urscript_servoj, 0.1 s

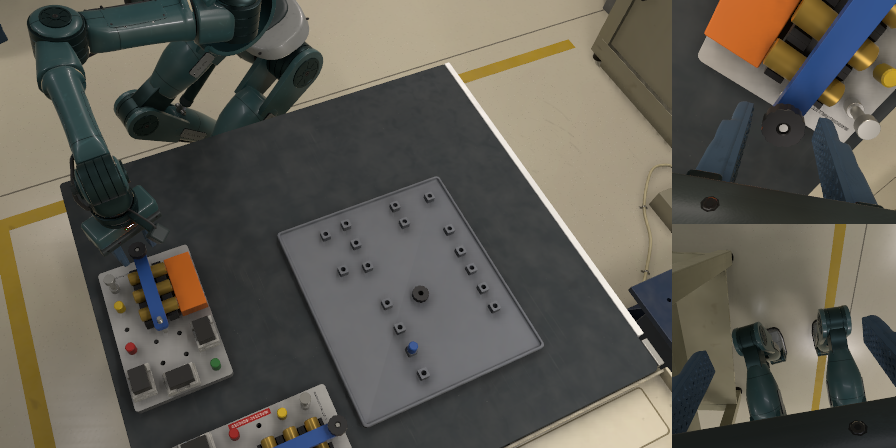R joints 104 15 -70 88 -76 114 -101, 416 -29 228, 0 0 -100, 0 -100 0, 110. L joints 101 -15 94 93 79 88 18, 431 459 77, 0 1 -100, 100 10 0, 45. Torso joints 165. Base. Camera 516 1039 1034, -35 -37 -86, -77 63 4
servoj([1.8191, 0.2658, -1.2169, 1.5425, -1.3215, 1.9855, -1.7686]) # right
rq_move(0) # right
servoj([1.7691, -0.2621, 1.6345, 1.6315, 1.3795, 1.5404, 0.3063]) # left
rq_move(150) # left
set_torso([0.165])
set_base([0.000, 0.000, 0.0000])

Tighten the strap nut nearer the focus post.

servoj([1.7692, -0.2631, 1.6344, 1.6338, 1.3793, 1.5402, 0.3040]) # left
set_base([0.000, 0.000, -0.0004])
